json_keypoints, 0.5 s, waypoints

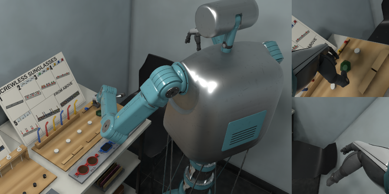R 485 -201 309, 0 0 -100, 100 0 0, 96, tips 15 -12 123, 21 106 124, 4 106 125. L 478 332 43, -1 -1 -100, -98 -20 1, 31, tips 16 -15 108, 16 -79 108, 6 -43 74. Base. Camera -757 772 1264, 66 -38 -65, -45 -89 7
{"right": {"points": [485.4, -201.1, 428.8, 427.4, -201.2, 308.8, 543.4, -201.2, 308.8], "thumb": [15.0, -11.9, 123.1], "index": [21.2, 105.6, 124.3], "middle": [4.0, 106.1, 125.3]}, "left": {"points": [479.3, 332.6, 163.5, 452.9, 326.8, 43.8, 503.1, 337.0, 43.2], "thumb": [15.7, -15.0, 107.6], "index": [16.0, -79.2, 108.5], "middle": [6.4, -43.2, 74.4]}, "base": [0.0, 0.0, 0.000]}

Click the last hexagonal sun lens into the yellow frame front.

{"right": {"points": [485.3, -201.1, 428.8, 427.3, -201.1, 308.8, 543.3, -201.0, 308.8]}, "left": {"points": [479.1, 331.4, 136.8, 453.4, 326.5, 16.9, 503.7, 336.7, 16.7], "thumb": [15.7, -14.9, 107.6], "index": [16.0, -79.3, 108.5], "middle": [6.5, -43.2, 74.2]}}
